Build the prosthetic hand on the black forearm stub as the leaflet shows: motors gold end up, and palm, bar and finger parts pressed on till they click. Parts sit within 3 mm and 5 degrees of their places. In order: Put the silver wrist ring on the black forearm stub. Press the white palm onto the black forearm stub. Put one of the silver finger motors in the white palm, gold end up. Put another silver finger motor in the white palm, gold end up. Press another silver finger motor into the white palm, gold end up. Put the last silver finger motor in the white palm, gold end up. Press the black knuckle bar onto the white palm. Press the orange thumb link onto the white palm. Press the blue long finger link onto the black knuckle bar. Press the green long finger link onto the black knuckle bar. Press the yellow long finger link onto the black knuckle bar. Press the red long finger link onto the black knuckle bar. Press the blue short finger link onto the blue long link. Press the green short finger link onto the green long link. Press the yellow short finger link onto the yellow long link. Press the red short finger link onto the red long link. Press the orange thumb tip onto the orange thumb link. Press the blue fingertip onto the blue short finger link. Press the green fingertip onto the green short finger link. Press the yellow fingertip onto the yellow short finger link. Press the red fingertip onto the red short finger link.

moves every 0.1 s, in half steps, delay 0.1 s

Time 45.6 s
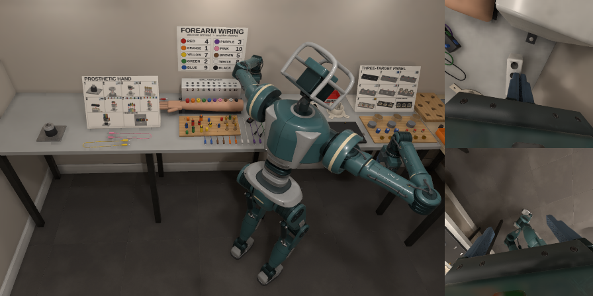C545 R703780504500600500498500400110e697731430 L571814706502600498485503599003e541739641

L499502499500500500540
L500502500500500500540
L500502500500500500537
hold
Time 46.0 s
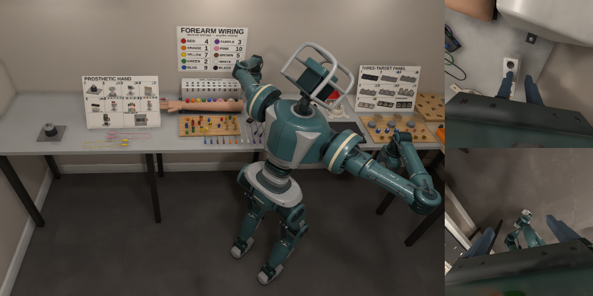C545 R703780504500600500498501400110e697731430 L571814706502600498485502599031e541739640

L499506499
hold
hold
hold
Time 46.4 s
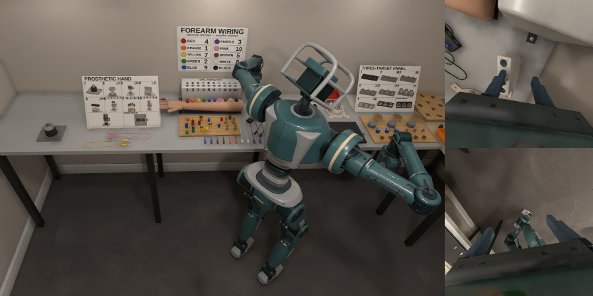C545 R703780504500600500498500400110e697731430 L571814706503600498485503599054e541738640

hold
L500506500500498500500
L503506497501496501500
L504504496501494501500
L506502494503492503500
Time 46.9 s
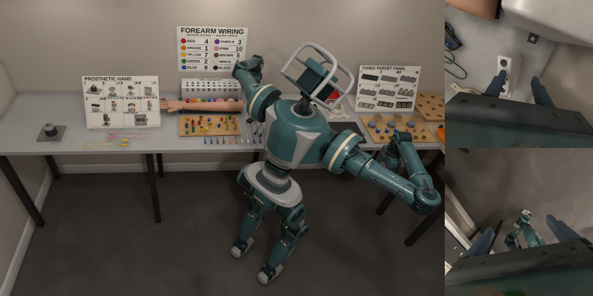C545 R703780504500600500498500400110e697731430 L571814705502600498483503598054e541738640

L510500496504492501500
L511498494504492501500
L509496494501494501500
L504496496501496501500
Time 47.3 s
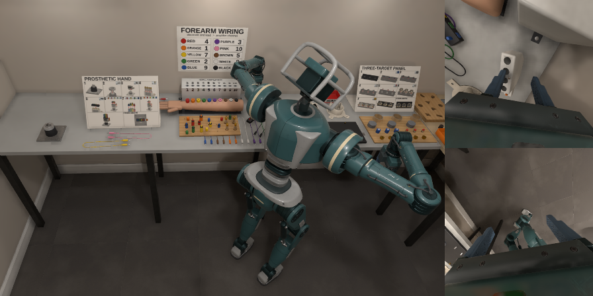C545 R703780504500600500498500400110e697731430 L573813704501600500477500597054e539738640

L501498499500498500500
L500500500500498500500
hold
hold
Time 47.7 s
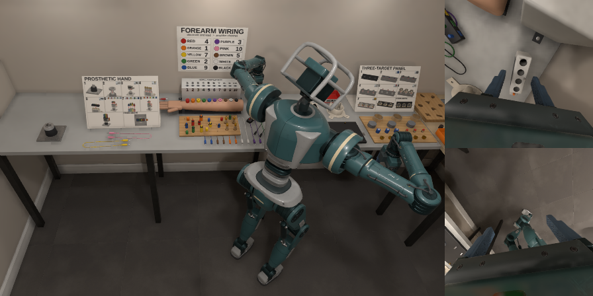C545 R703780504500600500498500400110e697731430 L573813704500600500475500597054e539737640

hold
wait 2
L500502500
L501506501
L501508501500498500500
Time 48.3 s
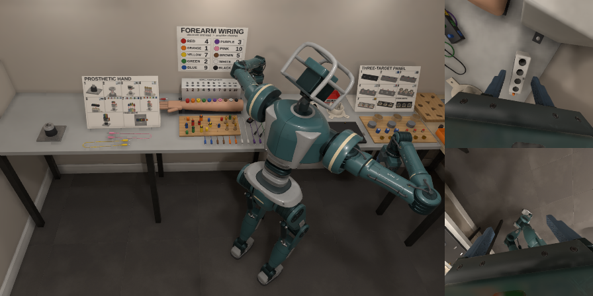C545 R703780504500600500498500400110e697731430 L573813703500600500475500597054e539737640

L503508500
L501510499
L501512499
L500512500
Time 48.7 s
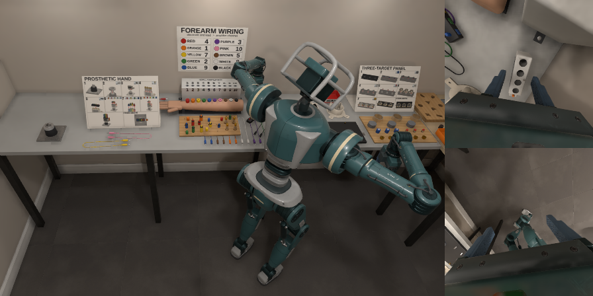C545 R703780504500600500498500400110e697731430 L574815703500600500474500597054e539738640

L500512500
L500512500
L500510500
L499510501
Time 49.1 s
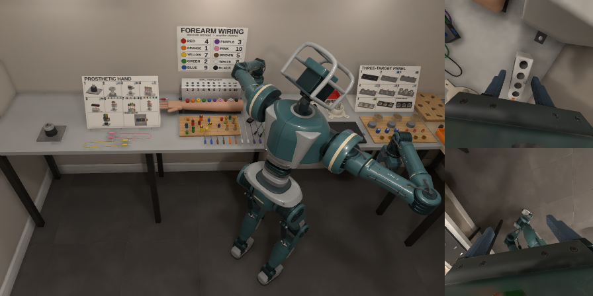C545 R703780504500600500498500400110e697731430 L574818703500600500474500597054e540739640

L499512501
L500512500
L500512500
L500510500
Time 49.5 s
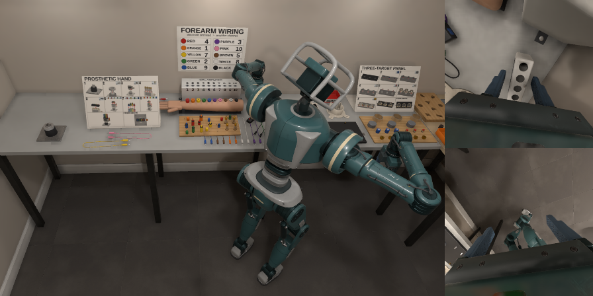C545 R703780504500600500498500400110e697731430 L573820704500600500474500597054e541740640

L500510500
L500510500
L500510500
L500506500
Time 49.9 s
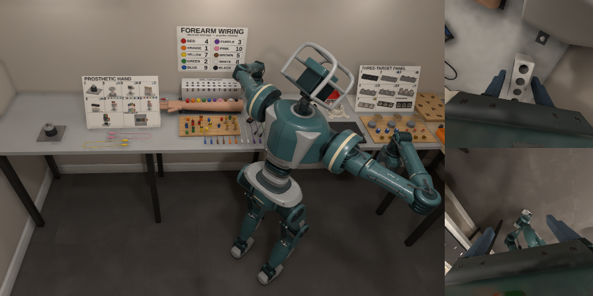C545 R703780504500600500498500400110e697731430 L573822704500600500474500597054e542741640

L500504500
hold
hold
hold
L499498501500500500460
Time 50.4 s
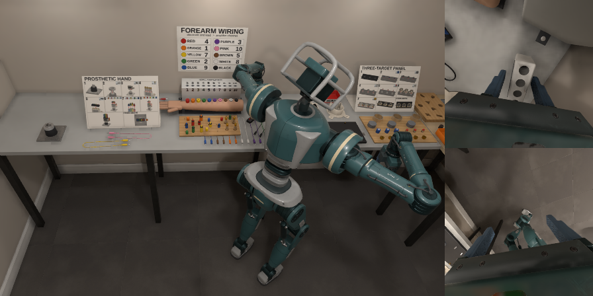C545 R703780504500600500498500400110e697731430 L573823704500600500474500597054e542742640

L499498501500500500460
L500500500500500500460
L500500500500500500460
hold
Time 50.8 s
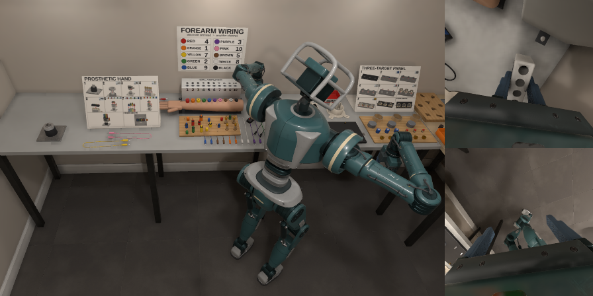C545 R703780504500600500498500400110e697731430 L573823704500600500474500597030e542742640

L500500500
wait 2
L501488499
L501472496
L501456493
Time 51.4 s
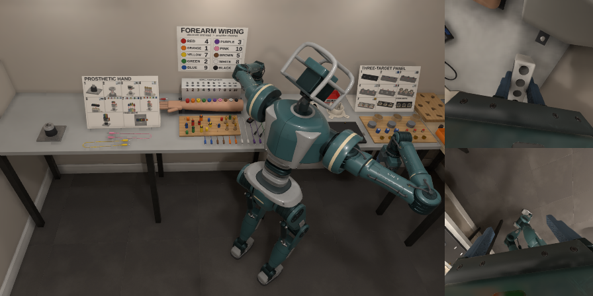C545 R703780504500600500498500400110e697731430 L573821704500600500474500597030e542741640

L501444490
L503434489
L503428483
L503426477
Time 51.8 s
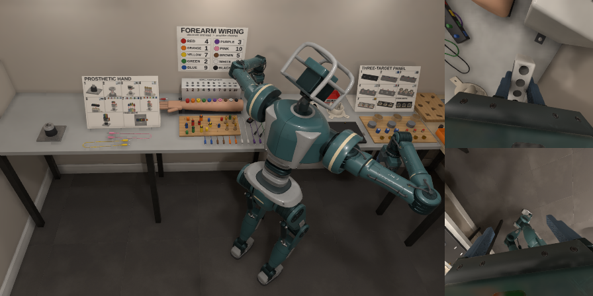C545 R703780504500600500498500400110e697731430 L574809701500600500474500597030e536736639

L503428475
L504432473
L507434470
L509440463499502499500e475482489
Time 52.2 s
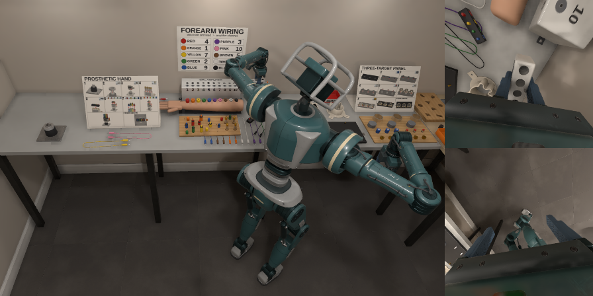C545 R703780504500600500498500400110e697731430 L575794696500600501474500597030e529732637

L510446453500508500500
L509456441500516500500
L509466432499522501500
L510472431497522500500
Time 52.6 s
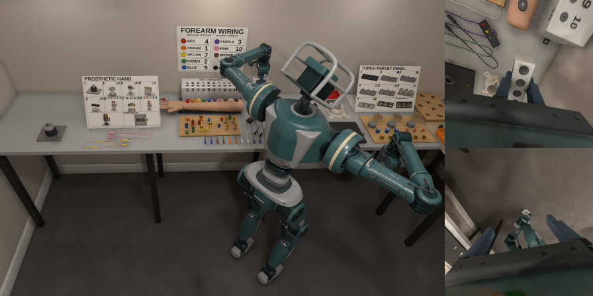C545 R703780504500600500498500400110e697730430 L576783685500600501482499598030e523729633

L513476431497522500500
L513480428499522499500
L516480428499522499500
L515476429500522500500
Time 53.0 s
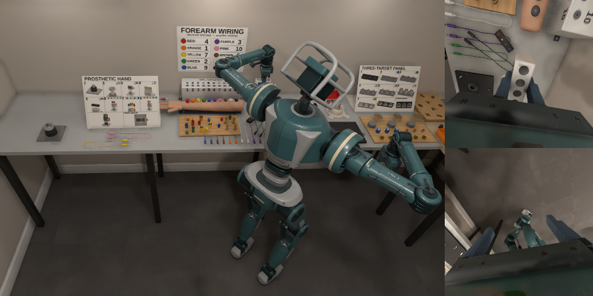C545 R703780504500600500498500400110e697730430 L579778670501600500499500600030e516729629

L515476429499522501500
L515478427497520500500
L516482428499520499500
L513484434500520500500
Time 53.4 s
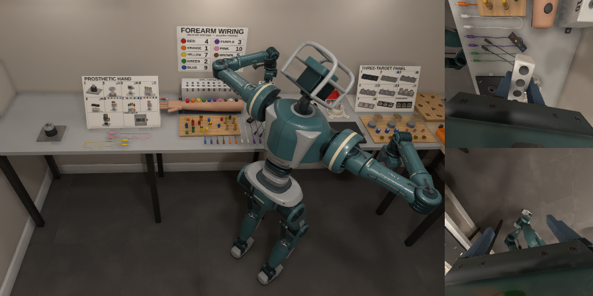C545 R703780504500600500498500400110e697730430 L582774654500600500514500599030e513729627

L510486439499518501500
L509488452497514500500
L507490468499510499500
L503494483
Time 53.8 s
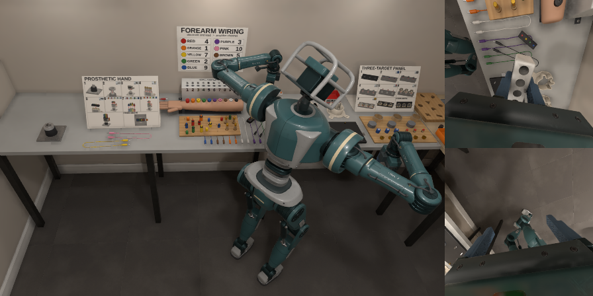C545 R703780504500600500498500400110e697730430 L584771643500600500526500596030e512729626

hold
hold
hold
B499501501
B496504503
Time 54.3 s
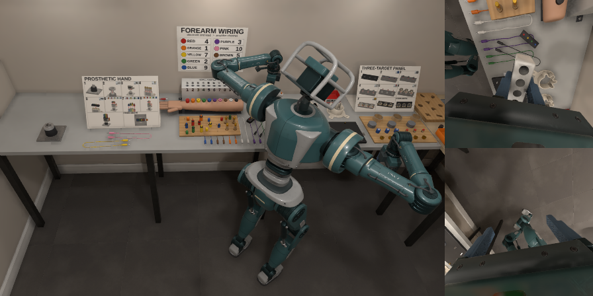C545 R703780504500600500498500400110e697730430 L584771641501600500527500596030e512729626

L500500500 B492509507
B488514510
B484518513
B480522516
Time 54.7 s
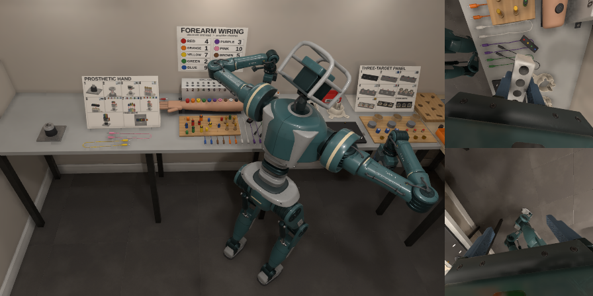C545 R699780507500600500500500400110e694730432 L578771641501600500526500597030e505729625

B477526519
B474530521
B472532523
B470534525
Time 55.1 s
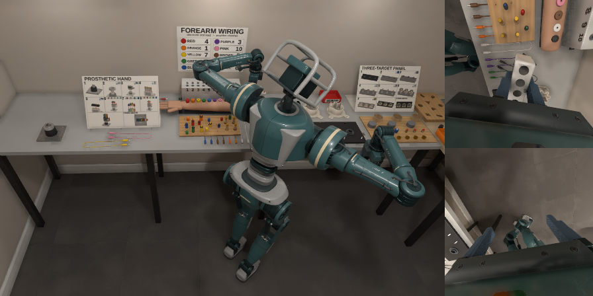C545 R685780513500600500505500400110e684730439 L556771641501600500520500598030e485729621

B468535526
B467536527
B466537527
B466538527
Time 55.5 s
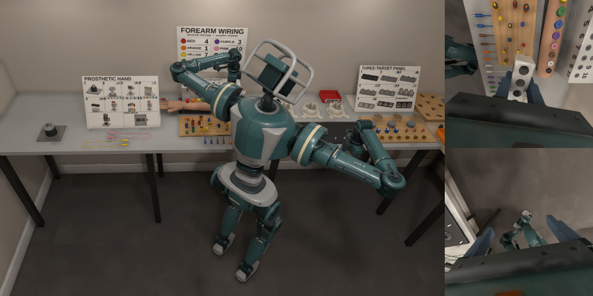C545 R665780522500600500513500401110e669730447 L527771639501600500513500599030e457729614

B467537527
B469535526
B471533524
B473530522
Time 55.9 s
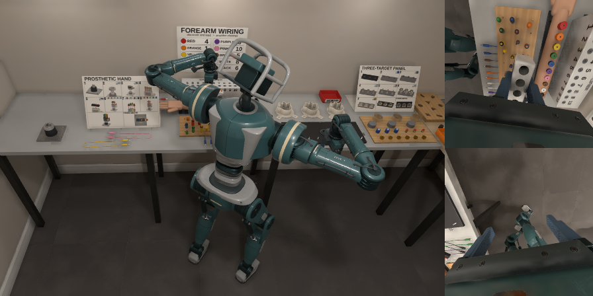C545 R643780529500600500521500402110e653730455 L495771635501600500505500600030e428729604

B475528520
B478524518
B482521515
B486516512
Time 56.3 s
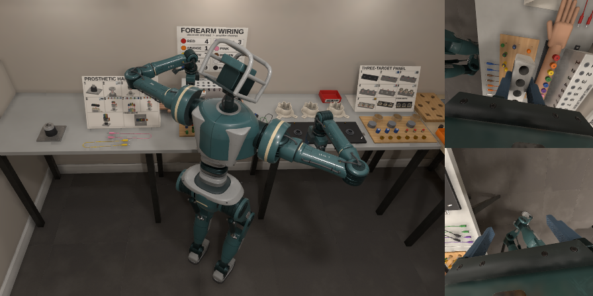C545 R626780533500600500527500404110e641730460 L472771630501600500499500600030e407729594

B490512509
B493507506
hold
B498503500
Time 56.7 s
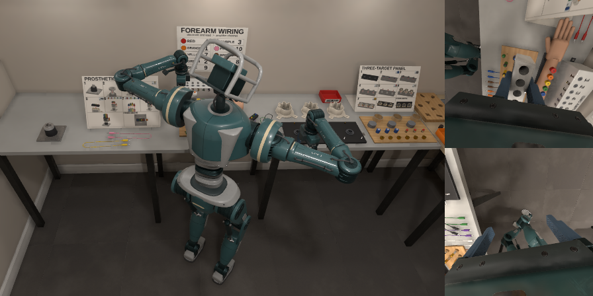C545 R618780535500600500530500404110e635730462 L462771627501600500496500600030e398729590

B497507499
B494512500
B491516500
B488520500
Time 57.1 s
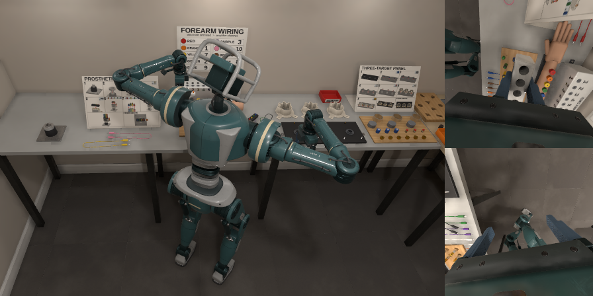C545 R615780535500600500530500404110e632730462 L459771627501600500496500600030e395729590

B486524500
B484528500
B483531500
B482533500
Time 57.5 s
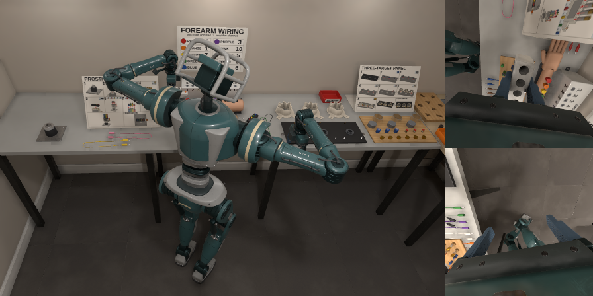C545 R604780534500600501529500404110e620730461 L448771627501600500496500600030e383729589

B480535500
B479536500
B479538500
B479538500
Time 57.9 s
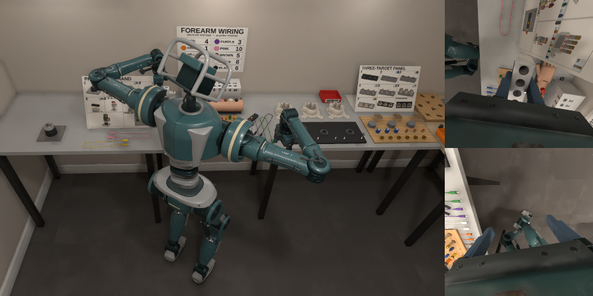C545 R587780533500600501529500404110e603730461 L430771626501600500496500600030e366729589

B479538500
B479538500
B479537500
B480535500
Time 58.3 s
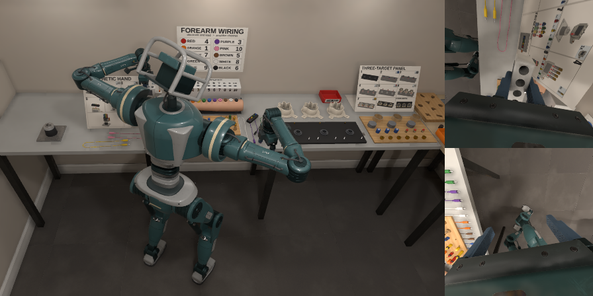C545 R568780533500600501529500404110e585730460 L412771626501600500496500600030e348729588

B482532500
B483529500
B485526500
B487523500
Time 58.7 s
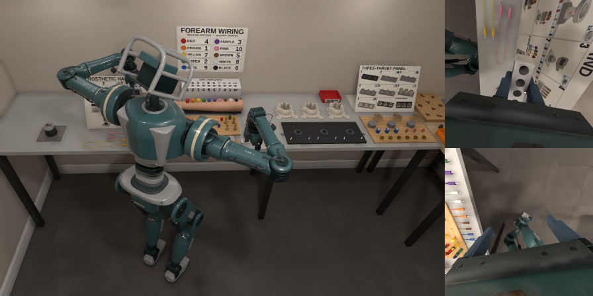C545 R551780532500600500529500404110e568730460 L395771625501600500496500600030e331729588

B489520500
B492515500
B494510500
B497506500
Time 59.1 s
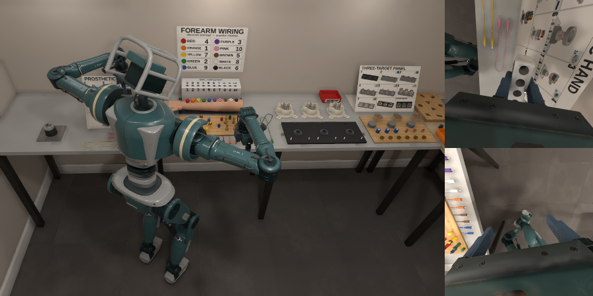C545 R541780532500600501530500404110e559730459 L385771625501600500496500600030e321729587

hold
hold
hold
hold
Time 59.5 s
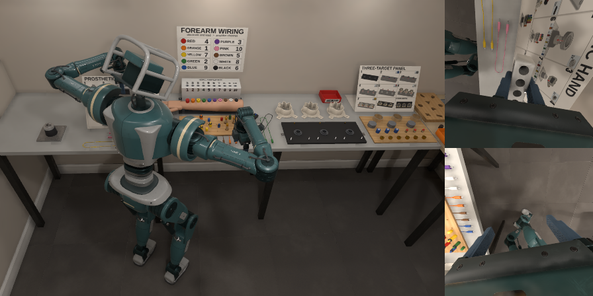C545 R540780532500600500530500404110e557730459 L384771625501600500496500600030e320729587

hold
hold
hold
L486502497
L466504494
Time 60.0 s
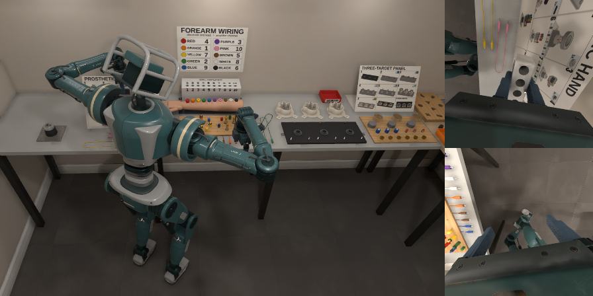C545 R540780532500600501530500404110e557730459 L384771625501600500496500600030e320729588

L445506493
L431508490
L418512485
L410512482
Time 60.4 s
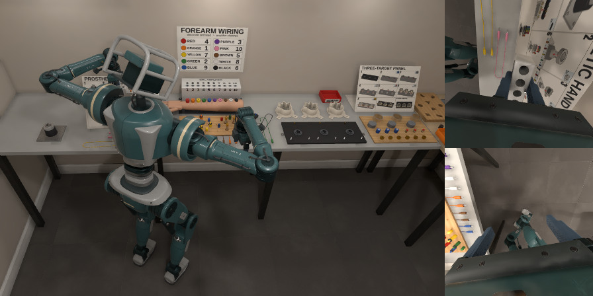C545 R540780532500600501530500404110e557730459 L373772623501600500496500600030e315730578

L404512482
L403512484e482512419
L403512487
L405514487
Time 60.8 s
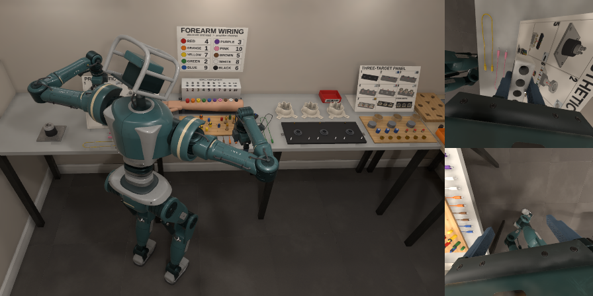C545 R540780532500600501529500404110e557730459 L353775620501600500496500600030e309732560

L404516485
L404516485e498508443
L405516484
L405516484
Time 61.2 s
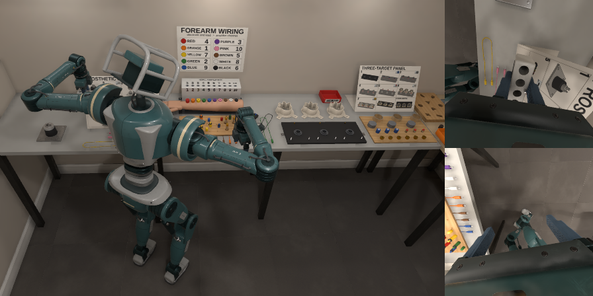C545 R540780532500600501529500404110e557730459 L333778617501600500496500600030e308733547

L407518485499498501500e502504467
L411520487
L410520488501498501500
L408520487501498501500
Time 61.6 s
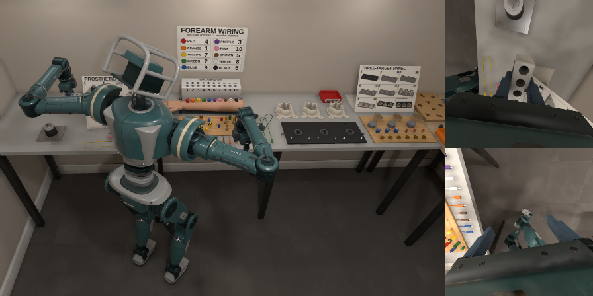C545 R540780532500600501529500404110e557730459 L313782614501600499495501600030e308734540

L410522485e501508493
L410524485500498500500
L415522488
L424518491500498503500
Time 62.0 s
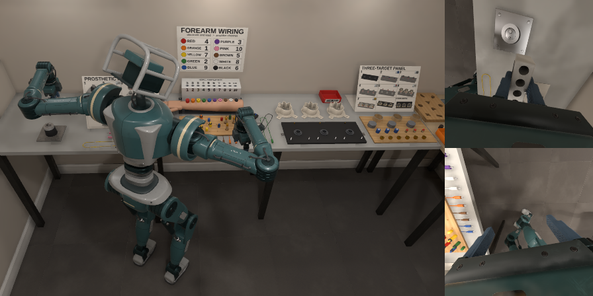C545 R540780532500600501530500404110e557729459 L293787611501600500494500600030e308734538

L441514494500498503500
L456512495
L476506498
hold
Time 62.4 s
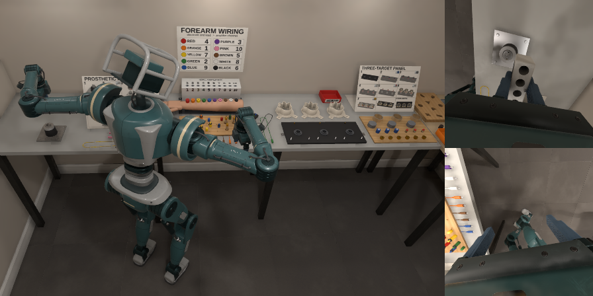C545 R540780532500600500530500404110e557729459 L279791609501600500493500600030e308734540

hold
hold
hold
L501500496
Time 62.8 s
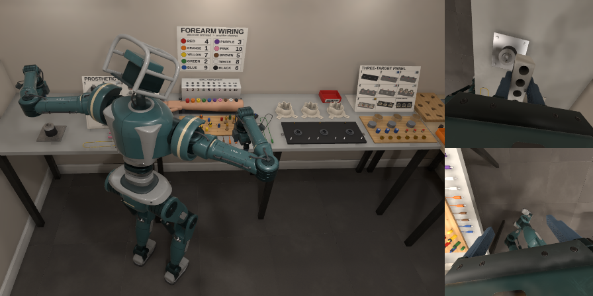C545 R540780532500600501529500404110e557729459 L278791609500600500493500600030e308734540

L500500492e501508490
L500500486
L500502483
L500502477
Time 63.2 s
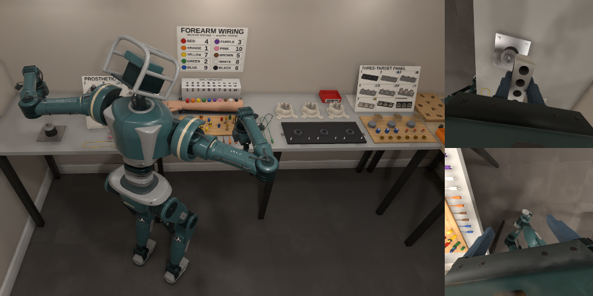C545 R540780532500600501530500404110e557730459 L278792607500600500493500600030e308735539

L500504475
L500508475
L502512476499498499500
L502516482
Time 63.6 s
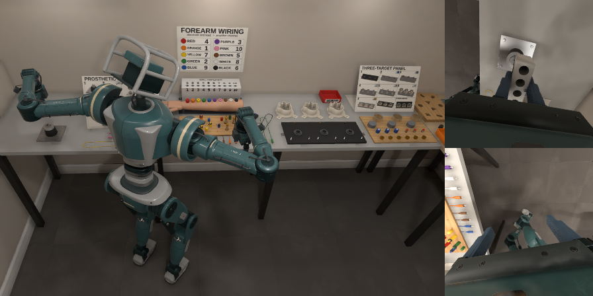C545 R540780532500600501529500404110e557730459 L278793602500600500493500600030e309735534

L501520487
L500522492
L500522494
L499516499e503514497
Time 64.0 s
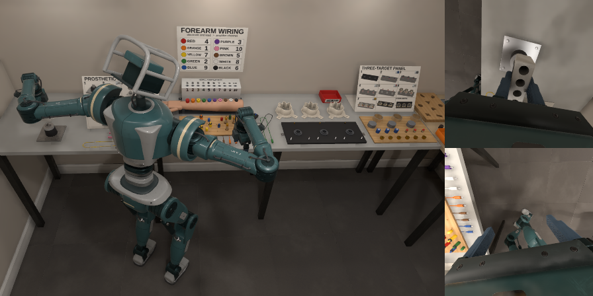C545 R540780532500600501530500404110e557730459 L279798599501600499492501600030e309736532

L500512500
hold
hold
hold
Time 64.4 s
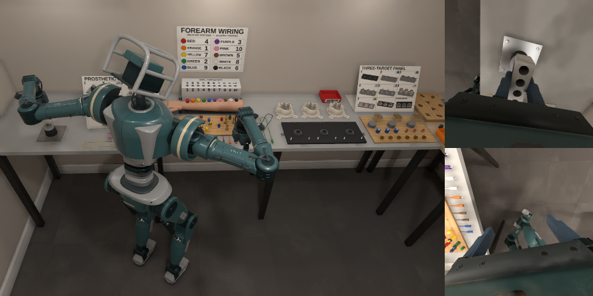C545 R540780532500600500530500404110e557729459 L279800599501600499492501600030e309738532

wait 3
L500500500
L500502500
L499504501
L499506501
L499508501
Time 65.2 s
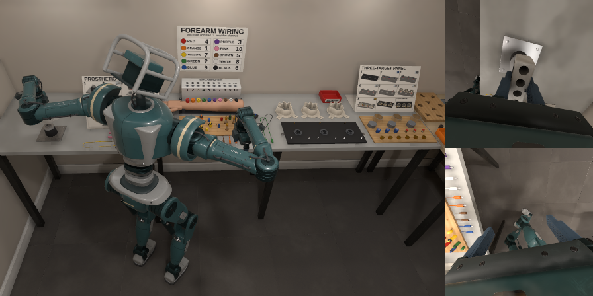C545 R540780532500600501529500404110e557729459 L278801599501600499492501600030e309738532

L500508500501502501500
L500508500
L499508499
L497508500
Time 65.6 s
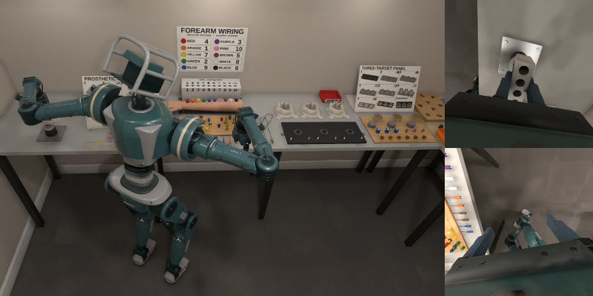C545 R540780532500600501529500404110e557729459 L278802599500600500493500600030e309738532

L500508500
L500508500
L500508500
L503510500
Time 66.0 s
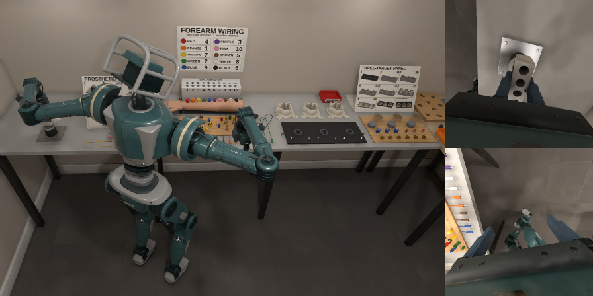C545 R540780532500600501530500404110e557729459 L278804599500600500493500600030e309738532

L503508500
L503508500
L503508500
L501508501500500497500
